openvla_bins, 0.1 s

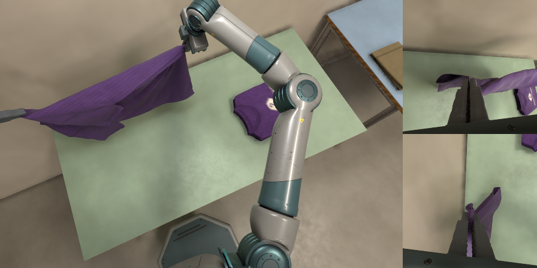R -55 -321 891, -24 2 97, 30 95 5, 8. L -636 -74 850, 38 -30 88, 71 -51 -48, 3. Base. Camera 1234, -3 -33 -94

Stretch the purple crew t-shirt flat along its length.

126 121 134 131 127 127 15 124 121 131 131 124 125 0 128 128 128
